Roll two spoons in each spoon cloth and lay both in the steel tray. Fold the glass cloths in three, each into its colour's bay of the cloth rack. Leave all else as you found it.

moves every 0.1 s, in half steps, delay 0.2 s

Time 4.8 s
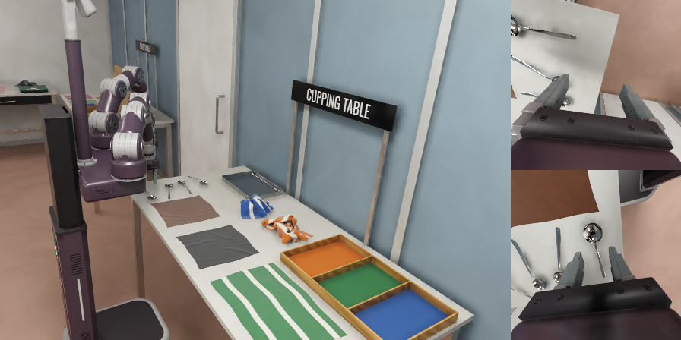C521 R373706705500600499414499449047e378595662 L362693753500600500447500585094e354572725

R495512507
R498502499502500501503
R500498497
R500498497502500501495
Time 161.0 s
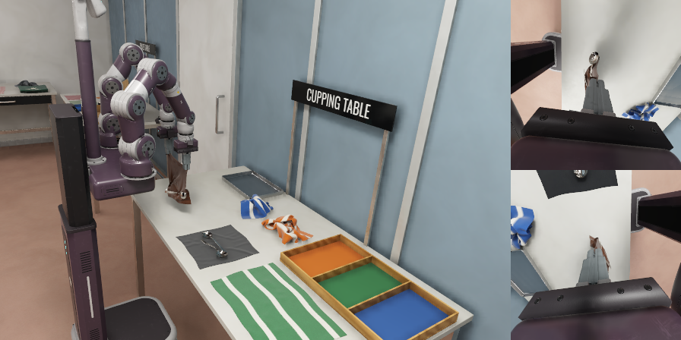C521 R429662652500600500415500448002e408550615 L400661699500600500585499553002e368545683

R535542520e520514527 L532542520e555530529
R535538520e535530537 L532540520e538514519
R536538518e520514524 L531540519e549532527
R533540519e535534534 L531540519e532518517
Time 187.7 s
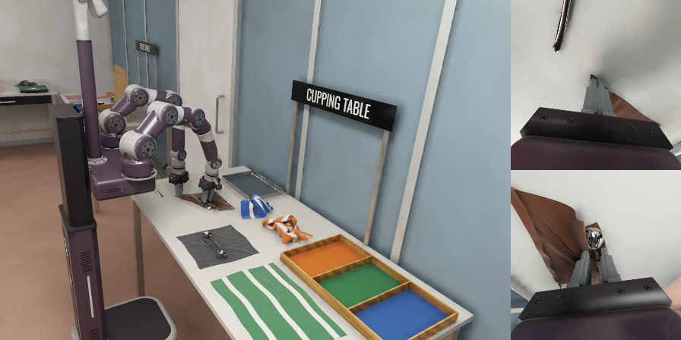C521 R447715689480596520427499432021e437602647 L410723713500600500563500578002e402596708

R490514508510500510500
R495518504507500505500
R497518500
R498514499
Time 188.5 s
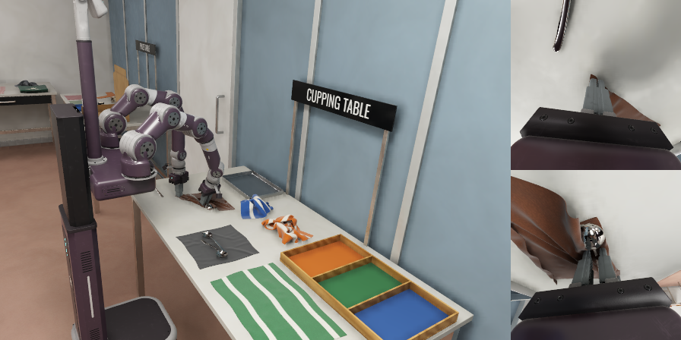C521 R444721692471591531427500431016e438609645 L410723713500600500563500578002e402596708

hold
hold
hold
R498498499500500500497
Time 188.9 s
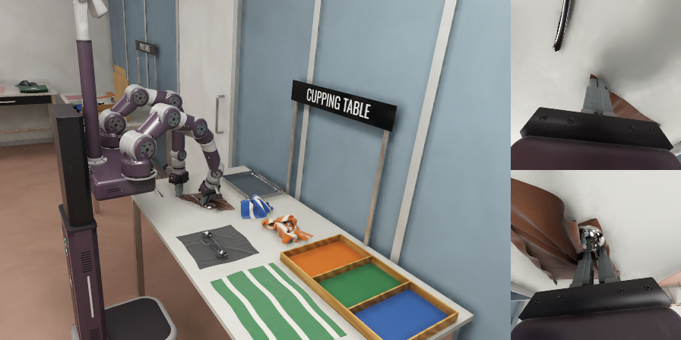C521 R444721692471591531427500431015e438609645 L410723713500600500563500578002e402596708

hold
R500500500500500500497
hold
R500498497
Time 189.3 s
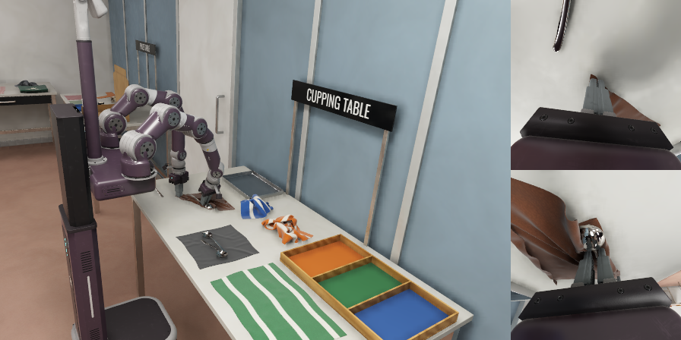C521 R444721692471591531427500431007e438609646 L410723713500600500563500578002e402596708

hold
R498498499500500500497
hold
hold
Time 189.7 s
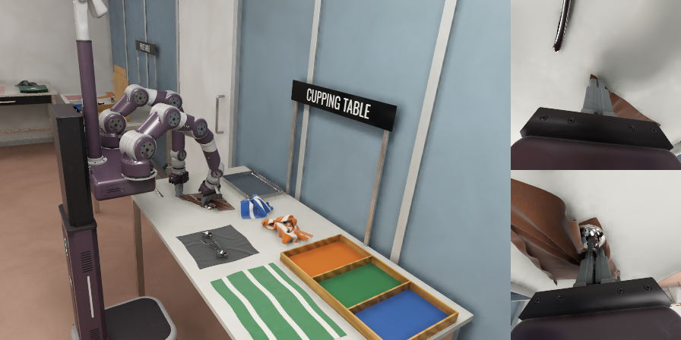C521 R445721692471591531427500431000e438609646 L410723713500600500563500578002e402596708

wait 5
R503498495
R506496492
R509496487
R514496483
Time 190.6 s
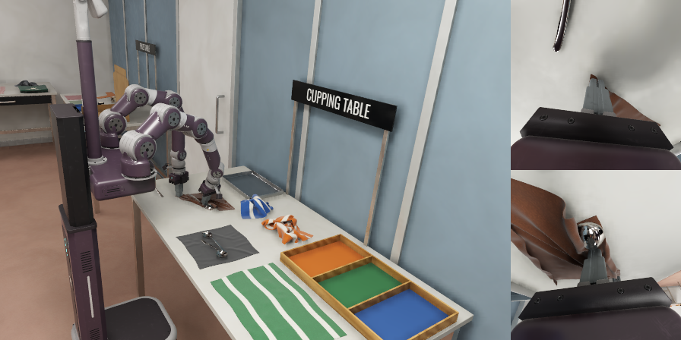C521 R445720691471591531427500431000e439609645 L410723713500600500563500578002e402596708

R515494481500498500500
R517496483500496500500
R517498483500496500500
R518498481498496499500
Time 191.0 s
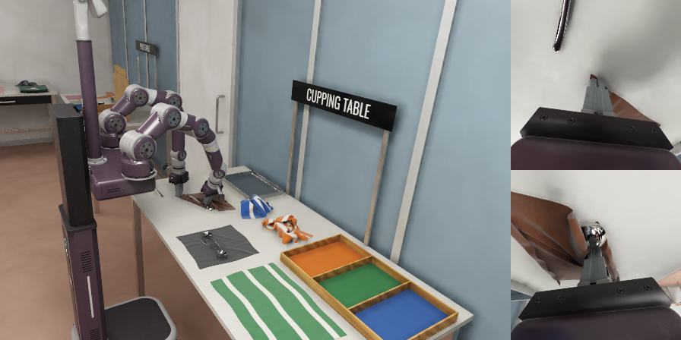C521 R449719688470590530428500430000e441609643 L410723713500600500563500578002e402596708

R519498479500496497500
R521496480501496498500
R523496482498496499500
R521498480498496499500
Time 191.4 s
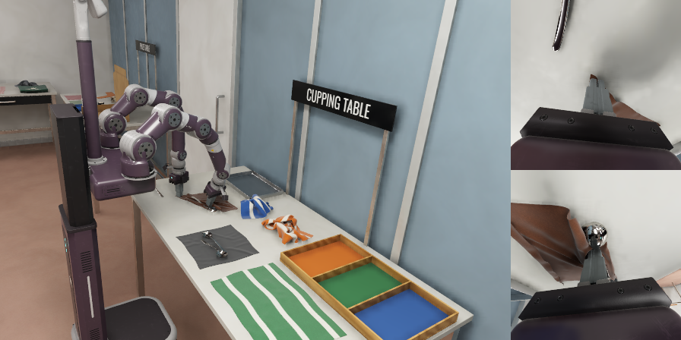C521 R452719684469590530430500428000e444608640 L410723713500600500563500578002e402596708

R517500483498496499500
R515500486500496497500
R512500489
R510500490
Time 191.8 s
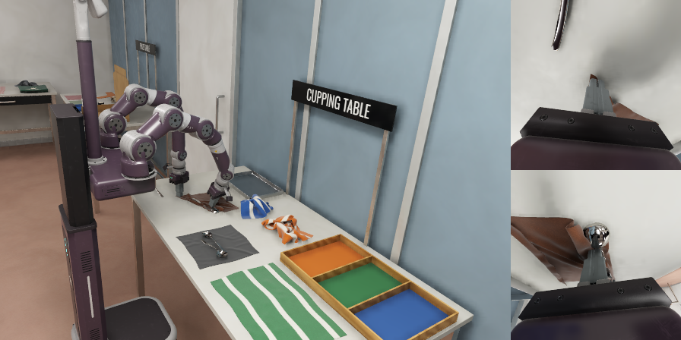C521 R456719681468590529433499426000e446609639 L410723713500600500563500578002e402596708

hold
R503500495498498499500
hold
hold
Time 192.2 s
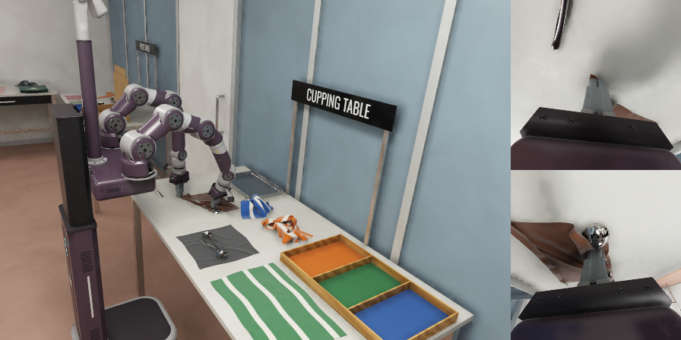C521 R457719680468590529433500426000e447609638 L410723713500600500563500578002e402596708

hold
hold
hold
hold
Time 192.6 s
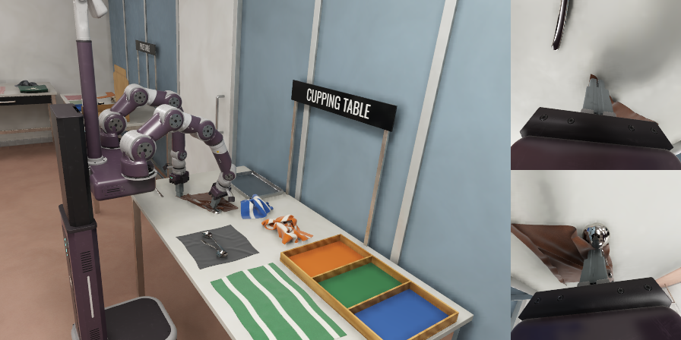C521 R457719680467590528434499425000e447609638 L410723713500600500563500578002e402596708

hold
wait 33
R500500500501500498506
R500496500
R497492500498500499508
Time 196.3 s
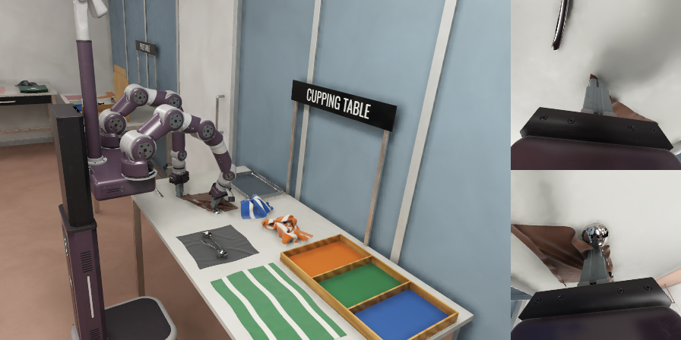C521 R457719680468590528434500425000e447609638 L410723713500600500563500578002e402596708

R493488503
R492486504500500497505
R488490499494496491500
R485498494486490485503
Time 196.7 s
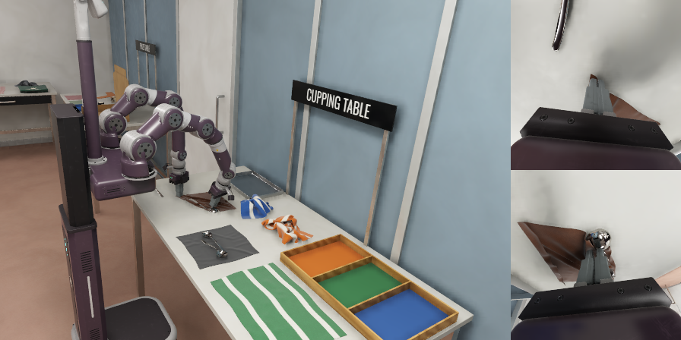C521 R456717681469591528434500425011e446606638 L410723713500600500563500578002e402596708

R485502494486490485500 L495502497
R488500496490492486500
R491500496492494490500
R493500495493496493500
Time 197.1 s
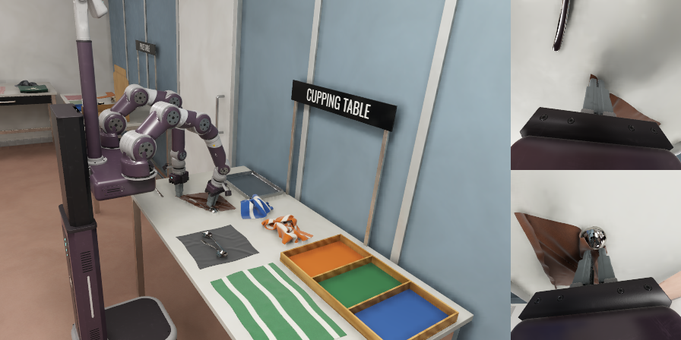C521 R454717680477596518439500421014e441603642 L410723713500600500563500578002e402596708

hold
R498498499498498499505
hold
R498500499500500500497
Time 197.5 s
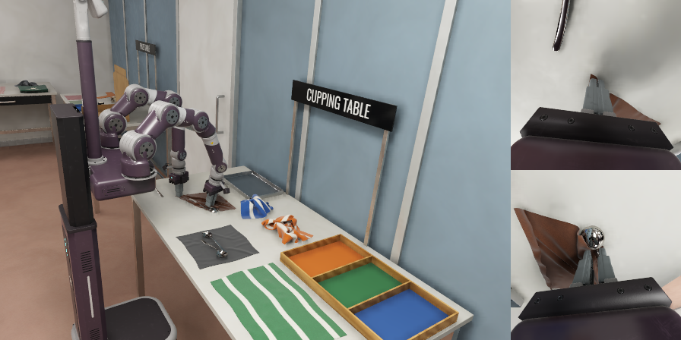C521 R453717679480597514441499420019e440602643 L410723713500600500563500578002e402596708

hold
hold
hold
R494498501
R490500503
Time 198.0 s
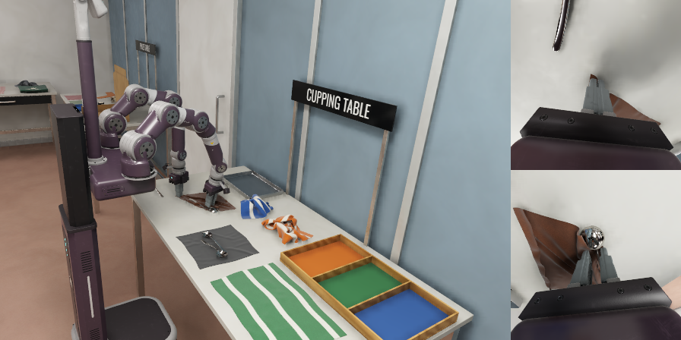C521 R453717679480597514441499420019e440602644 L410723713500600500563500578002e402596708

R487502505
R483504507
R485508507
R489512505
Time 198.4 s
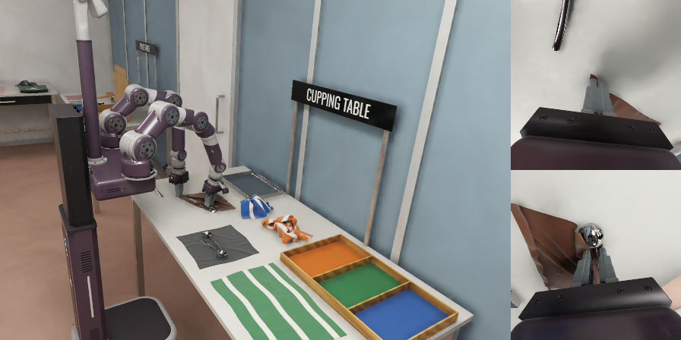C521 R451717680480597514441499420016e438602645 L410723713500600500563500578002e402596708

R494514501
R500512500
R501508498
R500506497501500498497
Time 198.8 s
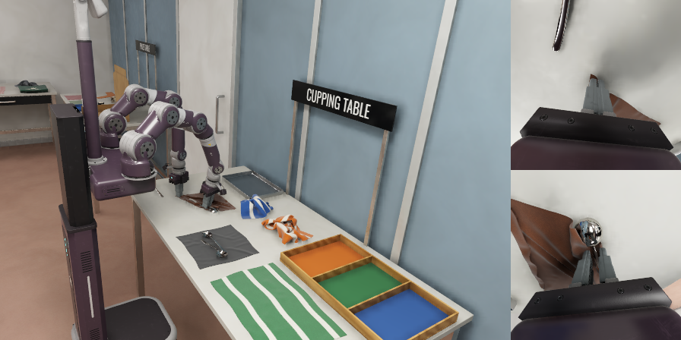C521 R449720681480597514441499420016e438605646 L410723713500600500563500578002e402596708

R498504499501500498509
hold
hold
R498500499499500502492
